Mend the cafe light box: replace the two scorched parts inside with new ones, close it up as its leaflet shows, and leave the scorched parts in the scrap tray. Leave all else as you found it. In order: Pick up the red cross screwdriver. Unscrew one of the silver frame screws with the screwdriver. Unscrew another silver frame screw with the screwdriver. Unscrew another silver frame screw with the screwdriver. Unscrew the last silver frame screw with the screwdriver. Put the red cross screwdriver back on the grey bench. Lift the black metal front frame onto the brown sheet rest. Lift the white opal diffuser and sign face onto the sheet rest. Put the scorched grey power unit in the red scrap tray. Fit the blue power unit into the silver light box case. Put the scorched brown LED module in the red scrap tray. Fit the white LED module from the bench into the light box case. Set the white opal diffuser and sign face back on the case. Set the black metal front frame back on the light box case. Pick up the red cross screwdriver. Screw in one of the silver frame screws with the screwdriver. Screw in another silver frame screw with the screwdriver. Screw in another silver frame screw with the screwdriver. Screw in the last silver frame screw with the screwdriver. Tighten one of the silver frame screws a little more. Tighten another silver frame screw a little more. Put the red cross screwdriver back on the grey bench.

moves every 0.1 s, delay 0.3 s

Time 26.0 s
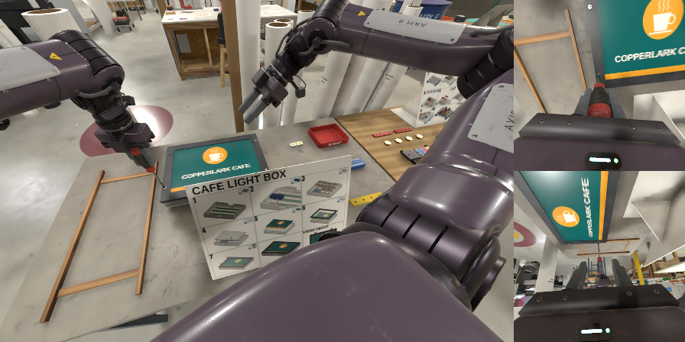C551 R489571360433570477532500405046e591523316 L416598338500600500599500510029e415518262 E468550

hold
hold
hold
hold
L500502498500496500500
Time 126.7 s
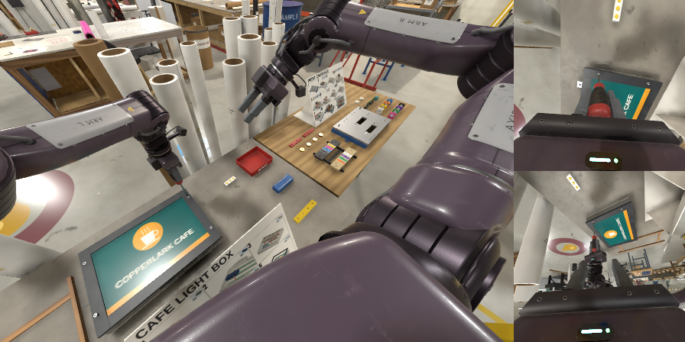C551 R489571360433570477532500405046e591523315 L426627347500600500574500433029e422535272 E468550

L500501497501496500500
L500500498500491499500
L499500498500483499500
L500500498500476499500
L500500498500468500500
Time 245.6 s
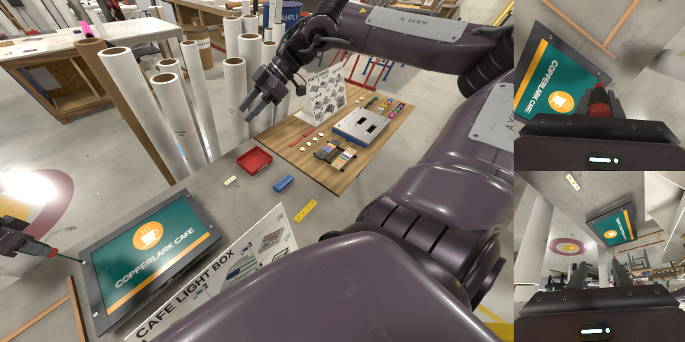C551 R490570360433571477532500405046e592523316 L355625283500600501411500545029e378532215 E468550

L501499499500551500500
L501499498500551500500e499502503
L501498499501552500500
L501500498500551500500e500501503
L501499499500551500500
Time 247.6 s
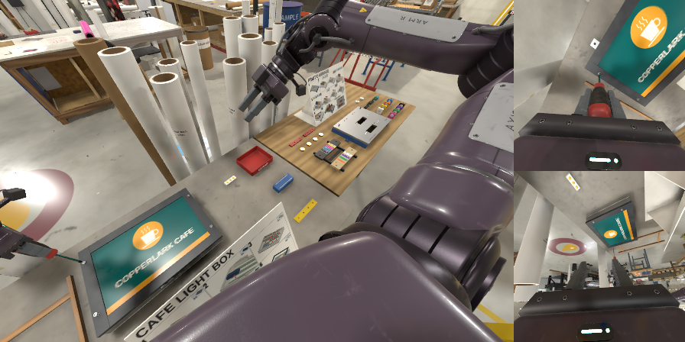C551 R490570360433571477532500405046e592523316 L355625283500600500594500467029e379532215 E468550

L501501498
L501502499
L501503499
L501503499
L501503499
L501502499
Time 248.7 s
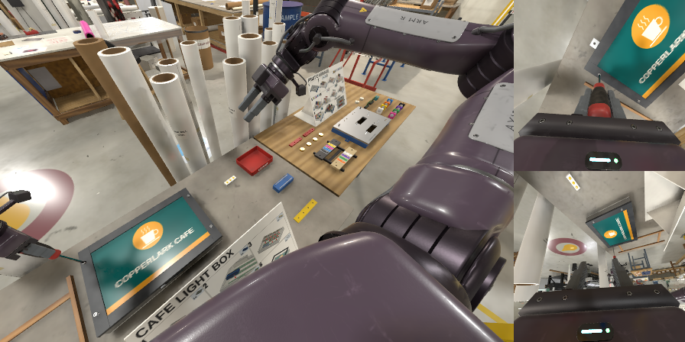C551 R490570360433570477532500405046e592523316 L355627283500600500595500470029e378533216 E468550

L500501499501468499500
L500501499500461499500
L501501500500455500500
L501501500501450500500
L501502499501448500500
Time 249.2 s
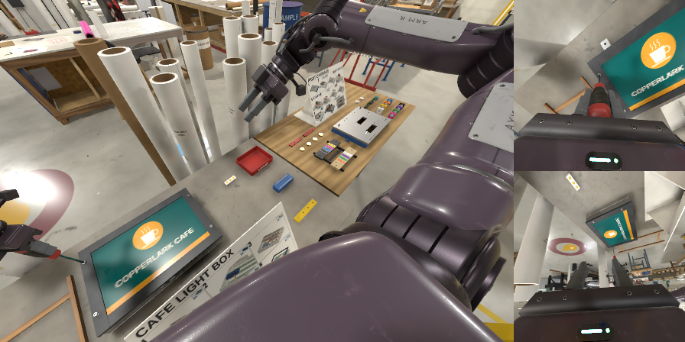C551 R490570361433570477532500405046e592523316 L355627283500600500596500528029e377536215 E468550

L500502499501448499500e499506502
L500502499501448499500
L500501499501448500500
L501501499501448500500e500501502
L500501499501447500500
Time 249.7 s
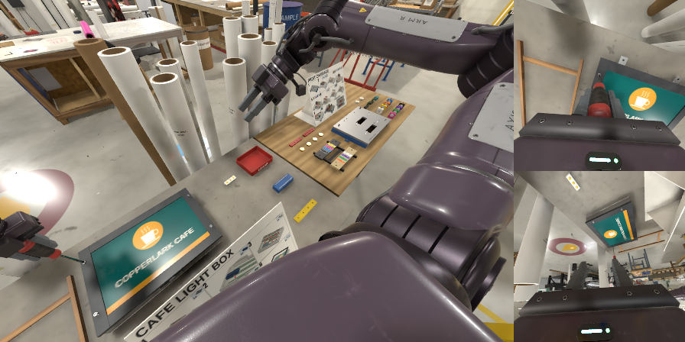C551 R490570361433570477532500405046e591523316 L355627283500600500531500595029e377539215 E468550

L500501499501448500500e500502503
L500501499501448499500e501499504
L500501499501448500500
L501501499500448500500e500503503
L500501499500448500500e500499503
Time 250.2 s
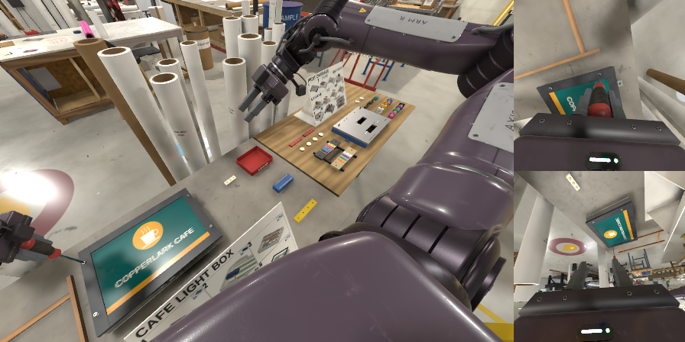C551 R490570361433570477532500405046e591522316 L355627283500600500438500578029e377539214 E468550

L500501499501448500500
L500501498501448500500e500503501
L500501498501449500500e501499502
L501501499500449500500
L501501499500449500500e500500504
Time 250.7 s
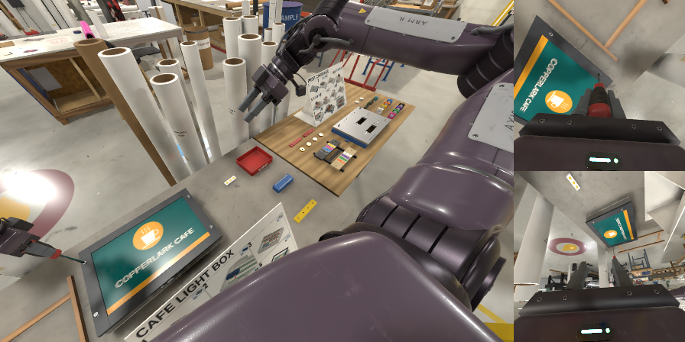C551 R490570360433570477532500405046e591523316 L355627283500600500400500501029e376540214 E468550

L500501498501453500500e501497503
L500501498501458500500
L500501498500465500500
L500501498500472499500
L500501498500480500500
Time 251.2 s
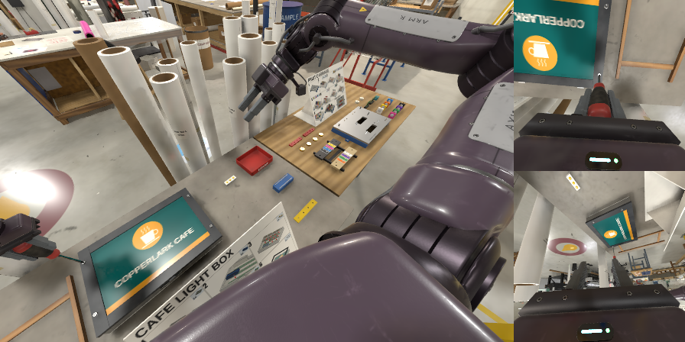C551 R490569360433570477532500405046e591522316 L355626283500600500438500422029e376539214 E468550

L500501498500488500500
L500501498500494500500
hold
hold
L500499499
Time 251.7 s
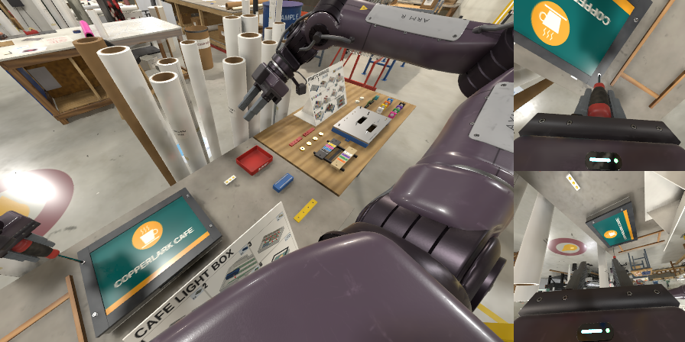C551 R490569360433570477532500405046e591522316 L355626283500600500467500405029e376540213 E468550

L501496499
L501493499
L501492499
L501495499500505500500
L501498499500510500500
L501499499500516500500e501495504
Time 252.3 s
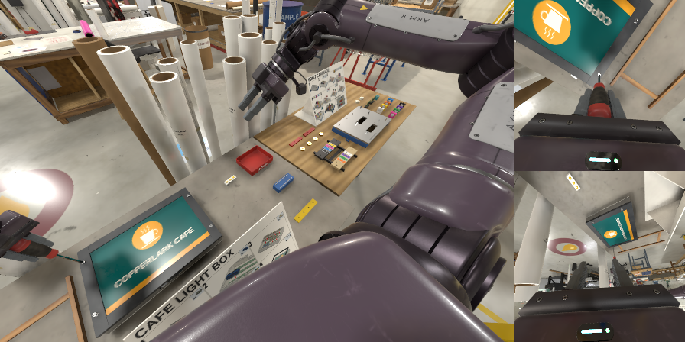C551 R490569360433571477532500405046e592522316 L355624282500600500467500406029e377540213 E468550

L501499499500524500500
L501500499500532500500
L501500499501538500500
L500499499501544500500e502494504
L500499499500549501500
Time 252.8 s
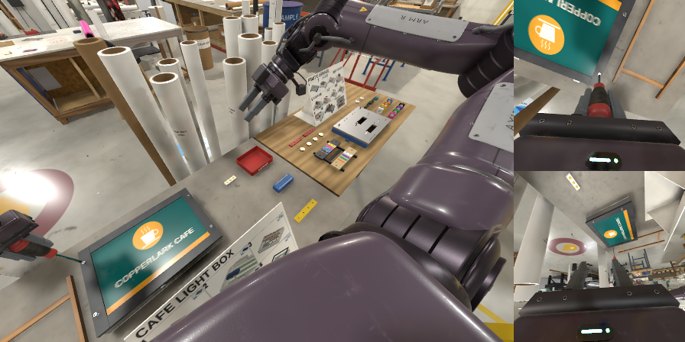C551 R490570360433571477532500405046e592523316 L355625283500600500439500420029e377539214 E468550

L500498500500551501500
L501498499500551500500
L501499499500551500500e503491506
L501499499500552501500
L501499499500552501500
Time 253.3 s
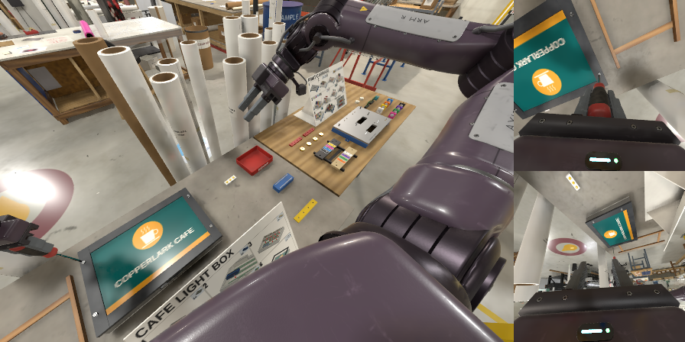C551 R490569360433570477532500405046e592522316 L355624283500600500400500497029e377536214 E468550

L501499499500551500500
L501499499500551500500
L501499499501551500500
L501499498501552500500e500501503
L501499498500551501500
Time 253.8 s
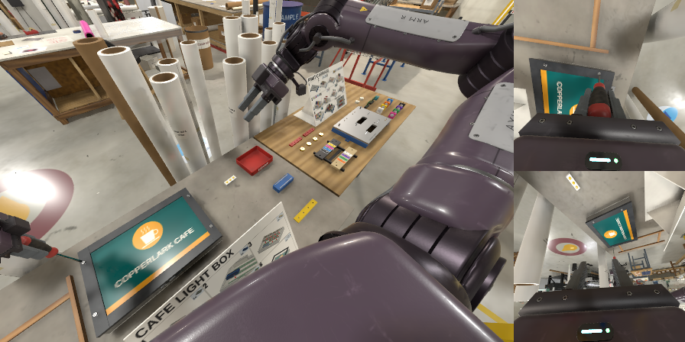C551 R490570360433571477532500405046e592522316 L355624283500600500442500581029e379532216 E468550

L501499498500551501500e501500505
L501499499500552500500e500503504
L501499499500551500500
L501498499500551500500e500501504
L501498499500552500500
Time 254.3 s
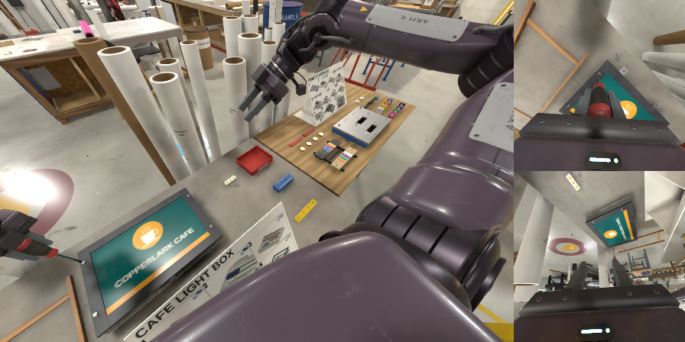C551 R490569360433570477532500405046e592522316 L355624283500600500545500589029e379531215 E468550

L501500498500551500500e500501504
L501499498501547500500
L500499498500542500500
L500499498500535500500e501500505
L501499499500528500500e499506503
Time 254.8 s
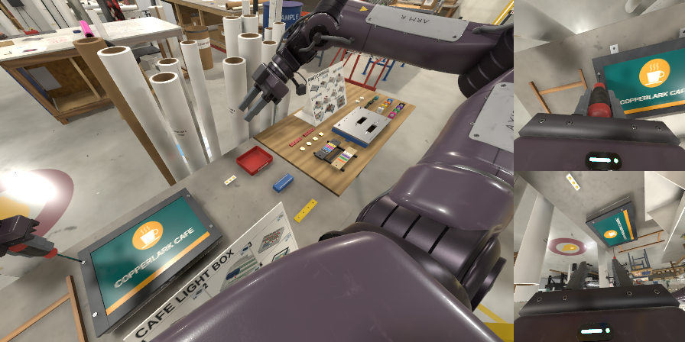C551 R490570360433570477532500405046e592522316 L355625283500600500599500516029e379531215 E468550

L501500498500519500500
L501499499500512500500
L501499499500506500500
hold
hold
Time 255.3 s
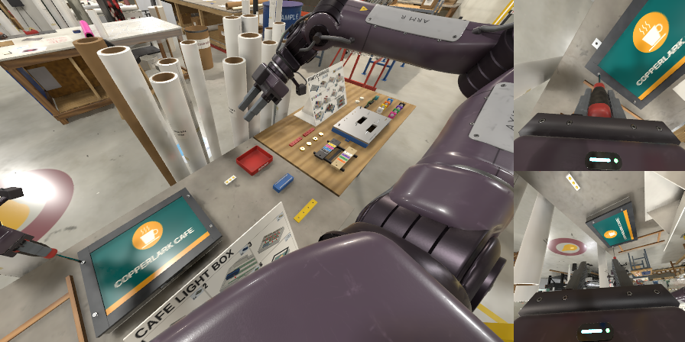C551 R490569360433570477532500405046e592522316 L355624283500600500596500471029e379532215 E468550

hold
L501500500
L501502500
L501503499
L501503499
L501503499
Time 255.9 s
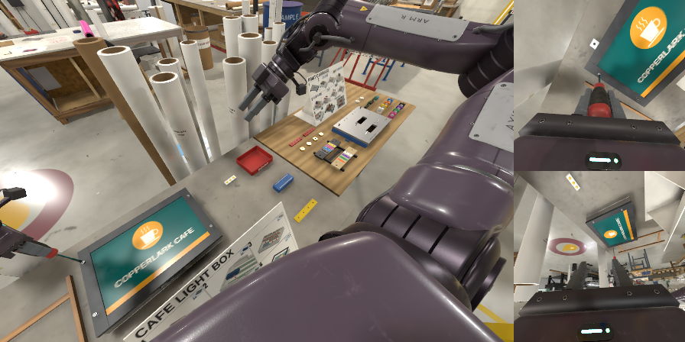C551 R490569360433570477532500405046e592522316 L356625283500600500595500467029e379532215 E468550

L501502499501501500500
L501502499501500500500
L501502499501496499500
L501502499501491499500
L501501499501483499500
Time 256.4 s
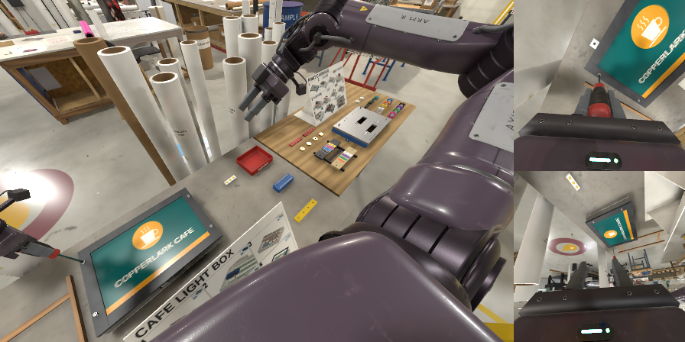C551 R490569360433570477532500405046e591522316 L355626283500600500595500467029e378532216 E468550

L501501500501476499500
L501501500501468499500
L501501500501461500500
L501501500501455500500
L501501500501450499500
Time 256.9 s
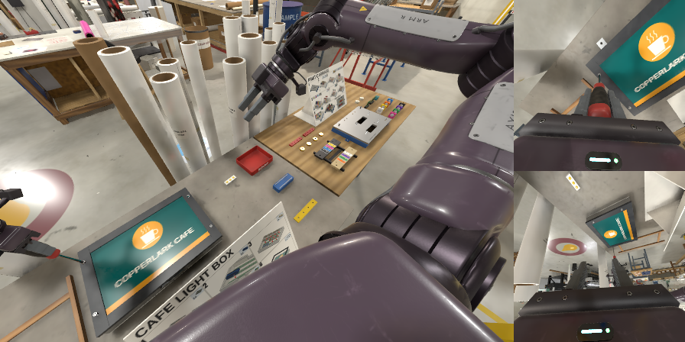C551 R490569361433571477532500405046e591522316 L355627283500600500600500504029e378535216 E468550

L501501500501448499500e499506501
L501501499501448499500
L501501499501448500500
L501501499501448499500
L500501499501448499500e500500502
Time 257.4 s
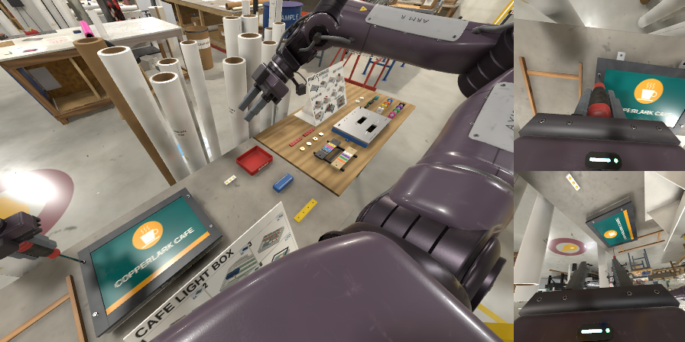C551 R490569361433570477532500405046e592522316 L355626283500600500557500582029e377538215 E468550

L500501499501448499500
L501501500501448500500e500501503
L501501500501448500500e501498503
L500501499501449500500
L500501499501448500500e500504501
